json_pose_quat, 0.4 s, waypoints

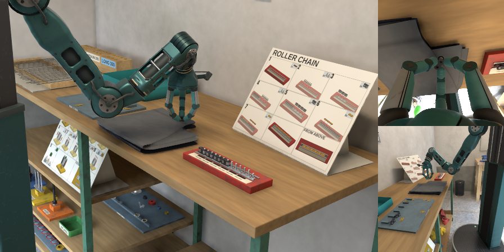R 432 -251 74, 0 1 -100, -87 -49 0, 15, tips 0 -17 153, 13 8 152, -13 7 152. Base. Camera -835 -966 551, 83 45 -33, 49 -87 3
{"arm": {"position": [0.432, -0.251, 0.074], "rotation": [0.002, -0.863, 0.505, 0.001], "gripper": 0.015, "thumb": [0.000, -0.017, 0.153], "index": [0.013, 0.008, 0.152], "middle": [-0.013, 0.007, 0.152]}, "base": [0.000, 0.000, 0.000]}

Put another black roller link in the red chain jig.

{"arm": {"position": [0.352, -0.381, 0.074], "rotation": [0.000, -0.736, 0.677, 0.001], "gripper": 0.000, "thumb": [0.000, -0.013, 0.151], "index": [0.011, 0.004, 0.151], "middle": [-0.011, 0.004, 0.151]}}
